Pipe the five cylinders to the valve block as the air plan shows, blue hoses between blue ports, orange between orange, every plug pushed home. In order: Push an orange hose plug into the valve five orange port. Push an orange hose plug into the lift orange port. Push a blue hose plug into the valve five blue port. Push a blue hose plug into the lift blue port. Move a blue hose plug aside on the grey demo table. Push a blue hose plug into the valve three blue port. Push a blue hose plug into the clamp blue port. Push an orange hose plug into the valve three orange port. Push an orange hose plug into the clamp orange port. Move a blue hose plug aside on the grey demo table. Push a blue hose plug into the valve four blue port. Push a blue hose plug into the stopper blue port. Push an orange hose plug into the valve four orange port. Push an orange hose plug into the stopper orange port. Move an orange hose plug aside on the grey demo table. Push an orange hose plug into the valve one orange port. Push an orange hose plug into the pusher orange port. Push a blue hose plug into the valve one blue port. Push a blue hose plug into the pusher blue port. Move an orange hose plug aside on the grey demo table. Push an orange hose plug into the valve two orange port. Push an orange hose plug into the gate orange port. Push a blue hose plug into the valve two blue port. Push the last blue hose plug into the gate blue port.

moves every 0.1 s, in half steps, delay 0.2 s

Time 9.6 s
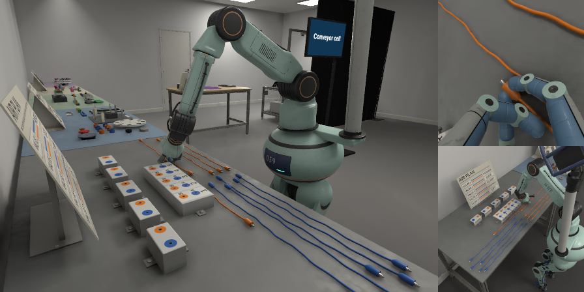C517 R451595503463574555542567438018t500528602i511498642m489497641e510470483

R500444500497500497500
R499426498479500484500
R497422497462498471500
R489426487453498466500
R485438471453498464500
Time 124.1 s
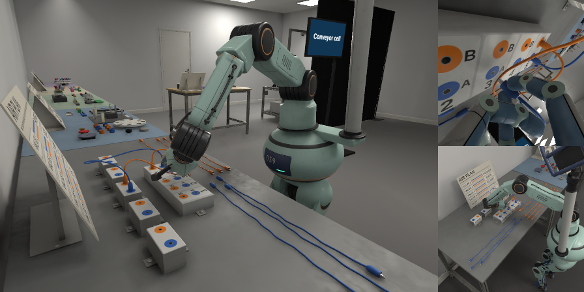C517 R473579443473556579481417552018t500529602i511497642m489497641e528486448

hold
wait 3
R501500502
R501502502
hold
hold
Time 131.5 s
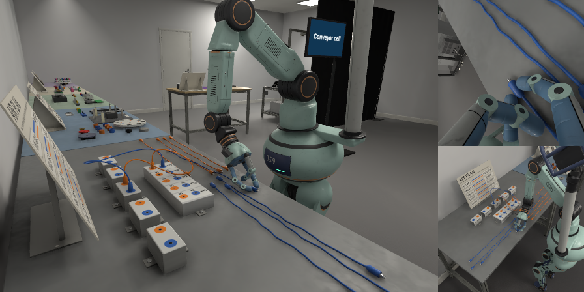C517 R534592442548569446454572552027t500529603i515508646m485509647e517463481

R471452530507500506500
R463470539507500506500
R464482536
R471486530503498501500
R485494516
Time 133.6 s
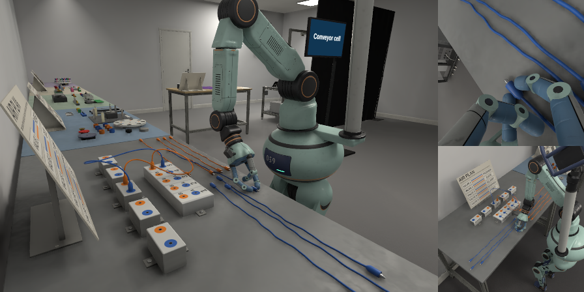C517 R534594442541574447455567559024t500529603i515505645m486505645e519461480

Ri502516505m497517505
Ri503520505m496520505
Ri504522504m496523504
Ri491497498m509497499
Ri480489487m520489487
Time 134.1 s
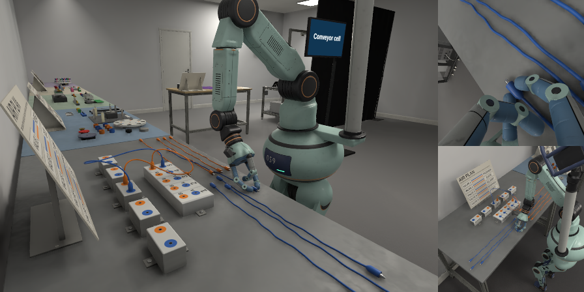C517 R534593441541574446455567559024t500529603i514506647m486506647e519461480

Rm520490487
Ri483495490m518495489
Rm516500492
Ri483497491
Rt500500499i483496490
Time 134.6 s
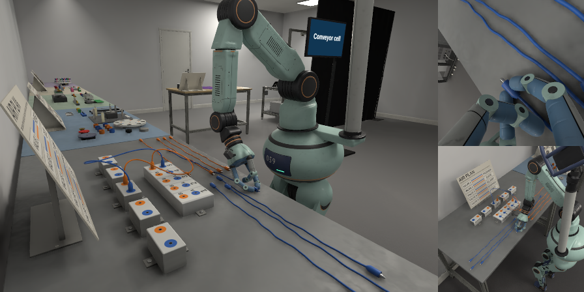C517 R534595441541574447455567559018t500529603i511500644m489499644e519462480

hold
hold
hold
Ri486499495m513500495
Ri480496487m519496487
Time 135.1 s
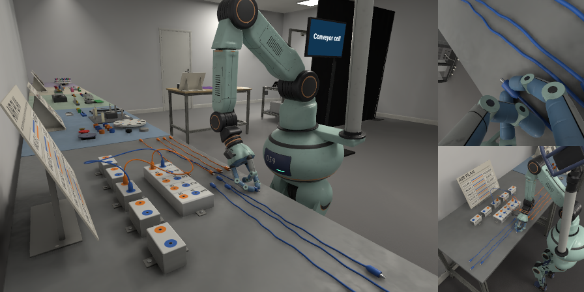C517 R534595441541574447455567559018t500529602i512499644m489499644e519461480

hold
hold
Ri481497488m518500490
Rm517501492
Ri480496488m517502492
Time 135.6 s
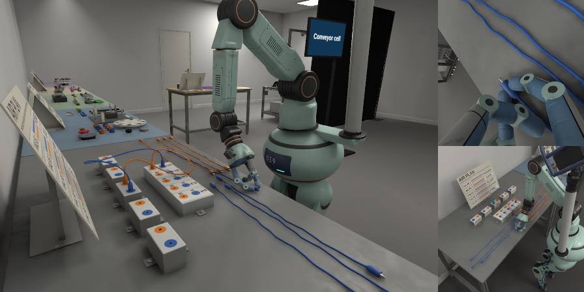C517 R534594441541574447455567559018t500529602i511499643m490496641e519461480

hold
hold
R500472500498500505500
R500442500496500506500
R490418497501496496500
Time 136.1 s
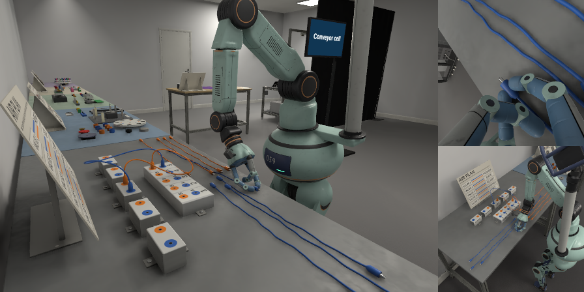C517 R534595441541574447455567559018t500529602i512499643m490496641e519461480

R476408492510488481500
R445412488532480482500
R418422485552474491500
R406440483567474508500
R406456483575480524500
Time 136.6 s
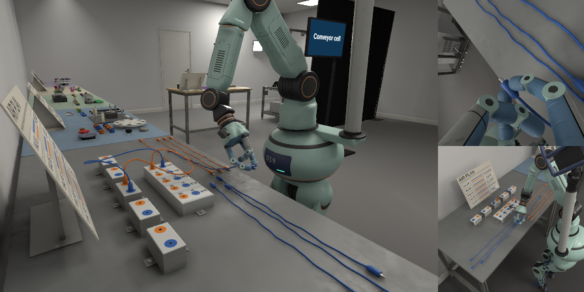C517 R529574441550576457454564561018t500529602i512499643m490496641e531448486

R415466482575488536500
R424472483570496547500
R429476486566502557500
R433478486559504563500
R439482486552506566500
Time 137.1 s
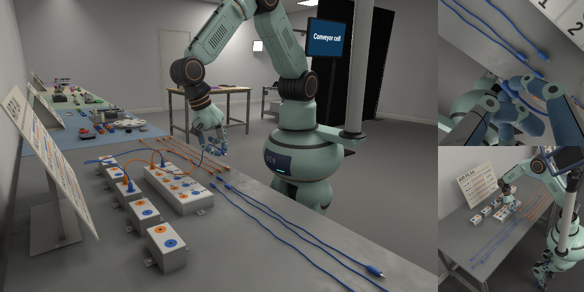C517 R505562440533592521438505578018t500529602i512499643m490496641e534451474

R440486488547506570500
R442492492543506576500
R440502494536506574500
R435528498523508551500
R433554503514510527500
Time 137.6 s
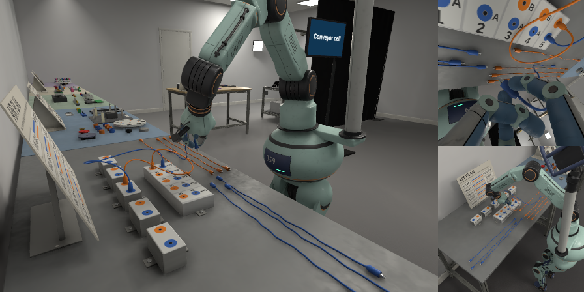C517 R487557439483575563463435567018t500529602i512499643m490496641e537460459

R453572511510508509500
R480578514508504499500
R494570513507500495500
R497554510505500496500
R498530505504500499500
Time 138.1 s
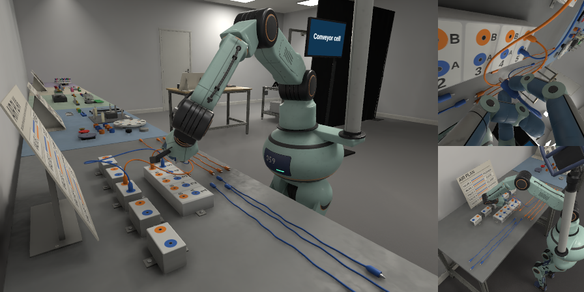C517 R473570441472560575485420558018t500529602i512499643m490496641e530479450

R499510503
hold
hold
hold
hold
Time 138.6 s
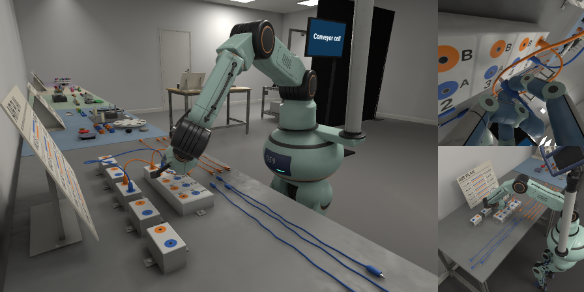C517 R473577442473558577484418555018t500529602i512499643m490496641e528485448

R500510500499496492500
R501518502501492485500
R501514502
hold
R500500500500498500500
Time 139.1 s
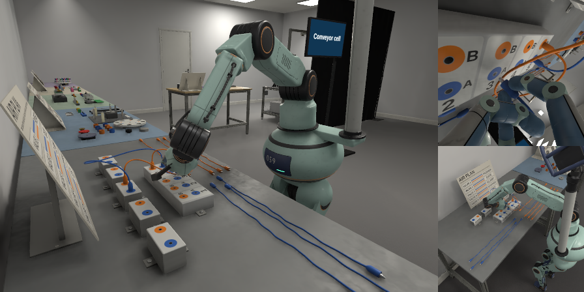C517 R473579443474559576477420555018t500529602i512499643m490496641e527485448

hold
hold
R500502500
R500506500
R502512499
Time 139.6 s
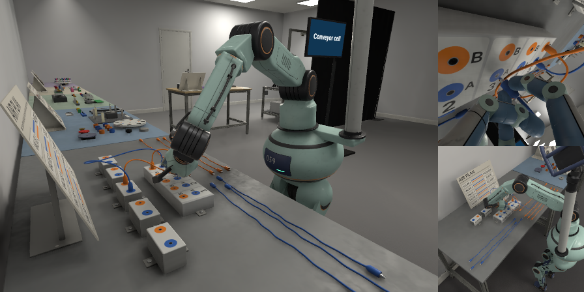C517 R473580443474559576476420554018t500529602i512499643m490496641e527485448

R502514499
hold
hold
hold
hold
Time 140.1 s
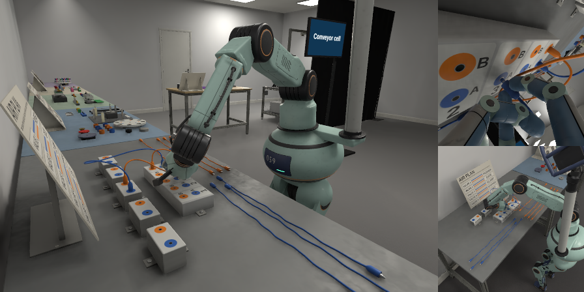C517 R473582442474559576476420554018t500529602i511500643m490497641e527487448

R500508500
R499512498
hold
hold
hold
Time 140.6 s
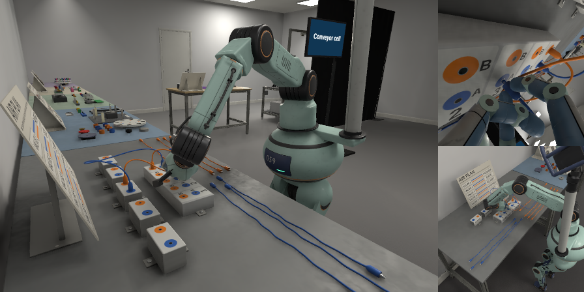C517 R473583442474559576476420554018t500529602i511501644m489499642e527488447

hold
R501508502
R501510502
R499506503
R499500503
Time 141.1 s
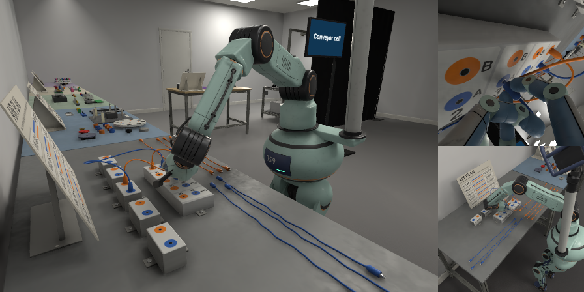C517 R473583442474559576476420554018t500529602i511502644m489499642e527488447

hold
hold
hold
Ri498500497m498503500
Ri510506499m490506499
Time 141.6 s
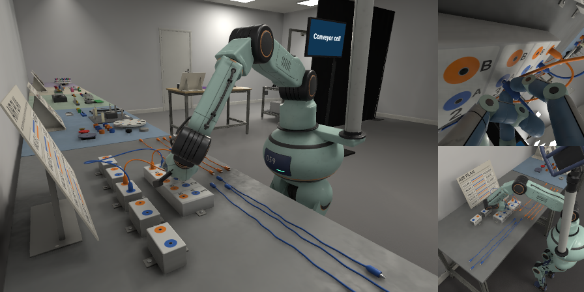C517 R473583442474559576476420554018t500529602i511501644m489499642e527487448

hold
Ri510506498m491506498
Ri503504502m496505503
Ri497502504m503503505
Ri494500503m507501503
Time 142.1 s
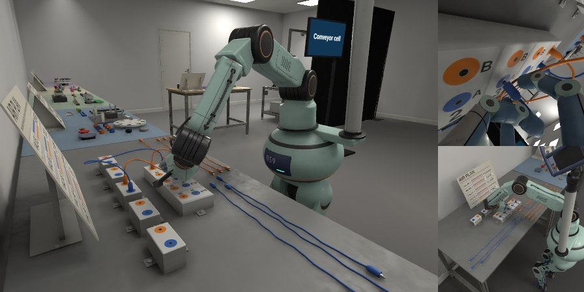C517 R473583442474559576476420554032t500529602i521507641m479505640e527488448

Ri495499502m505501503
Rm503501502
hold
hold
R502488495
R505478490
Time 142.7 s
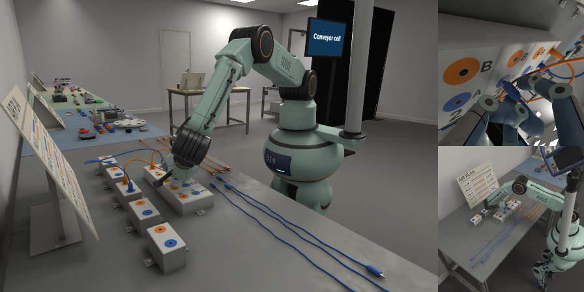C517 R473583442474559576476420554027t500529602i516508646m484508647e527488448

R505482490
hold
hold
hold
Ri482491492m517490492
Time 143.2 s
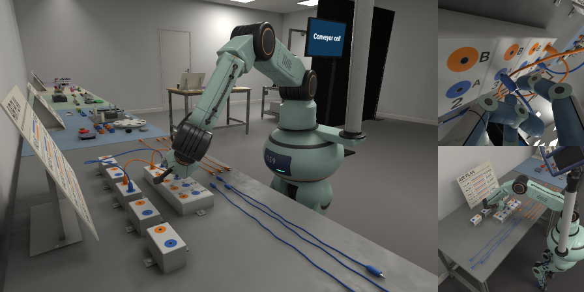C517 R474580441474559576476420554026t500529602i516508646m485508647e528486447

Ri480489487m520489487
Ri481489486m520489486
Ri481490485m520491485
Ri480493485
Ri479495485
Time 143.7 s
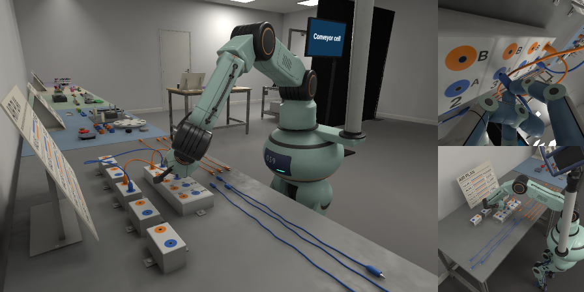C517 R474579441474559576476420554015t500529602i508502642m491501643e528486447

hold
Ri481494486
hold
hold
R496506501
R492508503
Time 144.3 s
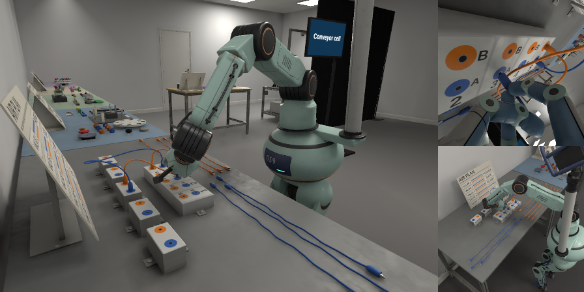C517 R474579441474559576476419554014t500529602i506502641m491500643e528486447

R494514500
R497522499
R501528497
R501530497
R501526497
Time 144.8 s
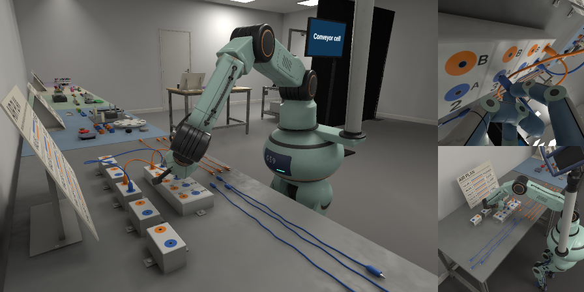C517 R473581441474559576476419554014t500529602i505504641m490503643e528487447

hold
R497514503
R498504505
R498502505
hold
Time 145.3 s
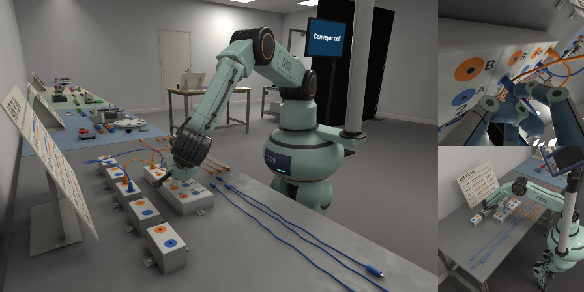C517 R473582440474559577476419554017t500529602i505508641m490506644e527489446

Ri481491486m521491486
Ri481492486m521492486
Ri499500499m504499496
Ri512507501m490506499
Ri510505499
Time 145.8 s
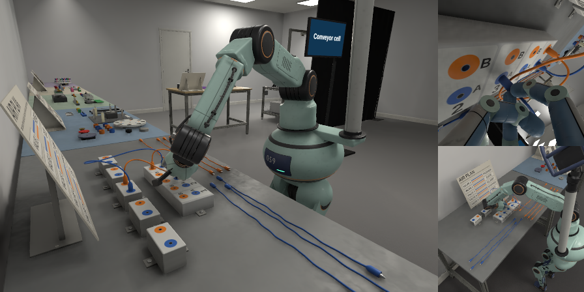C517 R473581441474559576476419554015t500529602i506505641m490504643e527488447

Ri512505500m489504498
Ri506502503m496502502
Ri500499505m501500504
Ri497497503m505499503
Ri497498503m504499503
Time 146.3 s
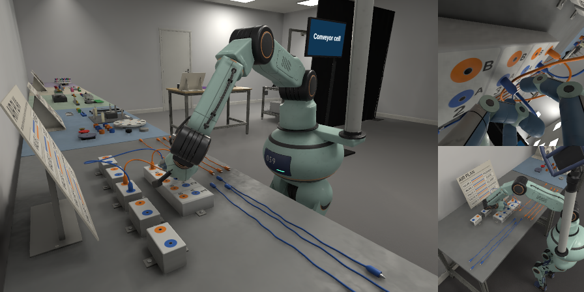C517 R473582441474559576476420554032t500529602i518511642m480509642e527488447

Rm503500502
Ri499499501
hold
hold
R509478473494496502500
R519450448491490503500
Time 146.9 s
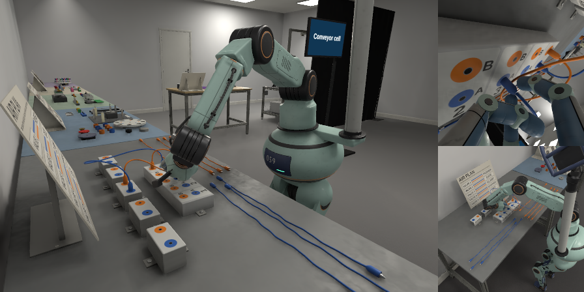C517 R473582441474559576476420554027t500529602i515509646m485509647e527488447

R522420449491484503500
R515404471493478498500
R503410509506462483500
R492430548522444468500
R484452574532438460500
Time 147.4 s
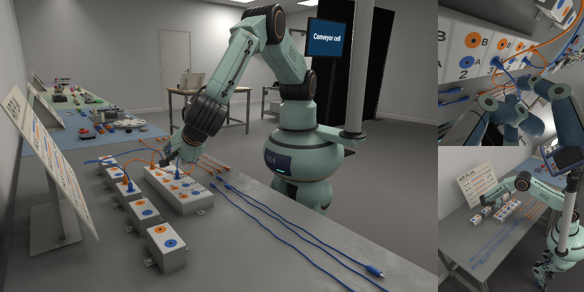C517 R476564431463564567467423555026t500529602i515509646m485509647e535475449

R482470585538442458500
R480482590540444458500
R480488590541444455500
R481492592541446455500
R479494595541448455500
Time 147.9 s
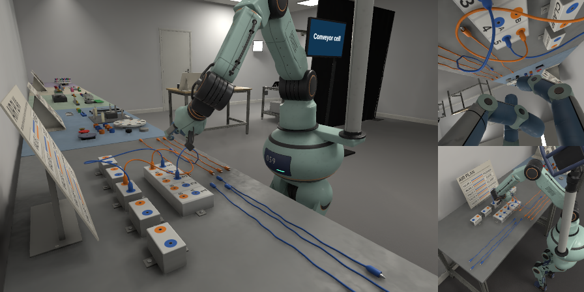C517 R472554453451561563422437500026t500529602i515509646m485509647e538456463

R480494597540448453500
R478494597540448453500
R478494597540448453500
R478494602540448453500
R476494603540448453500
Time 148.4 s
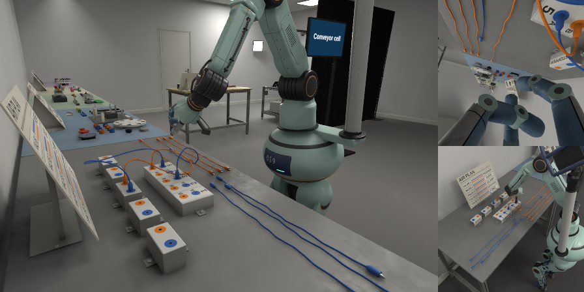C517 R466552479448561560419486443026t500529602i515508646m485509647e538447477

R477500604540448453500
R478510602540450453500
R477520600540450451500
R478534591539450449500
R482548579536450448500
